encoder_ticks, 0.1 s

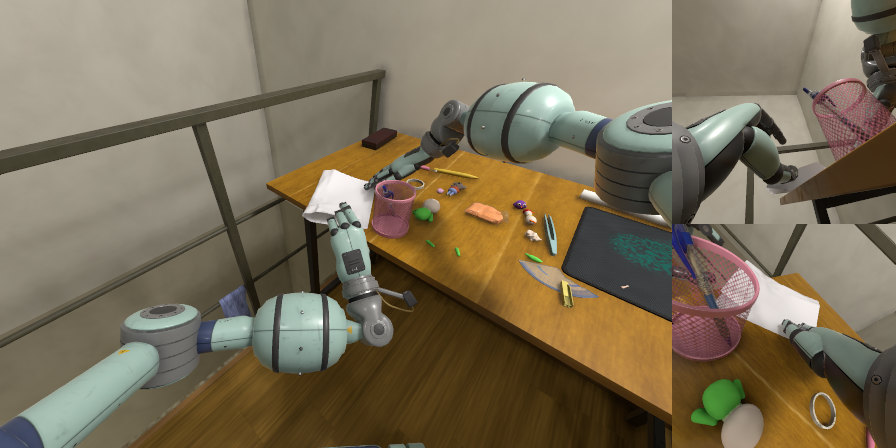R joints 102 25 -121 48 -41 58 127, 702 -204 746, -6 -12 -99, 48 87 -13, 29, tips 55 104 74, 27 143 97, 4 152 104, -17 145 98. L joints 55 6 -94 90 -64 -105 103, 571 -43 783, 99 13 -11, -8 -22 -97, 24, tips 15 -20 124, 15 -74 126, 6 -43 74, -10 -40 66. Torso joints 166. Camera 130 -4 1123, 78 -3 -62, -4 -100 0
3210,2327,669,2593,1584,2709,3498,29,55,104,74,27,143,97,4,152,104,-17,145,98,2677,2115,979,3078,1315,854,3217,24,15,-20,124,15,-74,126,6,-43,74,-10,-40,66,166

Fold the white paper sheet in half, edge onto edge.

3201,2315,663,2575,1581,2720,3496,28,56,104,74,27,143,97,4,152,102,-17,144,98,2677,2115,979,3077,1317,856,3218,24,15,-20,124,15,-74,126,6,-43,74,-9,-40,66,165
